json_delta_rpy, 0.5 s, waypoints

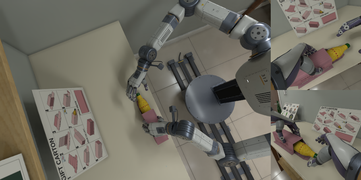R 618 -219 74, 10 61 -79, 90 28 33, 88, tips 15 -5 125, 21 98 126, 4 99 125, -13 99 121, -28 99 105. L 616 -63 63, -2 -35 -94, -100 6 0, 64, tips 15 -9 125, 21 -91 128, 4 -85 126, -12 -85 122, -28 -86 109. Camera 692 -109 989, -6 -15 -99, -92 40 0

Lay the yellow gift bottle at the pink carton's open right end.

{"right": {"position": {"x": 7.2, "y": -55.1, "z": -22.8}, "rotation": {"roll": -9.4, "pitch": -20.0, "yaw": 26.6}, "thumb": {"thumb_x": -0.1, "thumb_y": 0.0, "thumb_z": 0.0}, "middle": {"middle_x": 0.1, "middle_y": 0.3, "middle_z": 0.0}, "ring": {"ring_x": 0.1, "ring_y": -0.4, "ring_z": 0.4}, "little": {"little_x": -0.2, "little_y": 0.7, "little_z": 0.0}}, "left": {"position": {"x": 0.1, "y": -0.1, "z": -0.1}, "rotation": {"roll": 0.0, "pitch": 0.1, "yaw": 0.0}, "grip": 0.51, "thumb": {"thumb_x": -1.0, "thumb_y": -13.8, "thumb_z": -1.0}, "index": {"index_x": 0.0, "index_y": -0.1, "index_z": 0.0}, "middle": {"middle_x": -0.2, "middle_y": 12.1, "middle_z": -2.2}, "ring": {"ring_x": 0.0, "ring_y": 0.2, "ring_z": 0.0}, "little": {"little_x": 0.0, "little_y": -0.1, "little_z": 0.0}}}
